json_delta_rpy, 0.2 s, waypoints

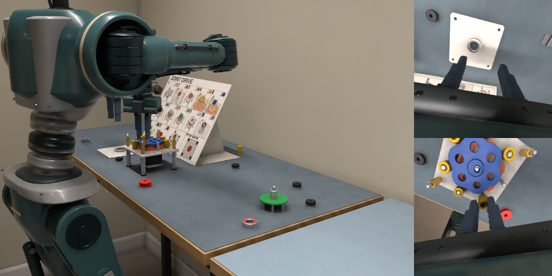R 313 83 126, 0 1 -100, 53 -85 -1, 17. L 386 370 132, 0 0 -100, 17 98 0, 56. Base. Camera -480 -1050 455, 67 71 -24, 73 -69 0

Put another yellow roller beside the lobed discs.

{"right": {"position": {"x": 0.0, "y": 0.0, "z": -4.0}, "rotation": {"roll": -0.1, "pitch": 0.1, "yaw": 0.0}, "grip": 0.10}, "left": {"position": {"x": 0.0, "y": -0.1, "z": 0.0}}, "base": {"forward": -0.1, "left": 0.1, "turn_left": 0.0}}
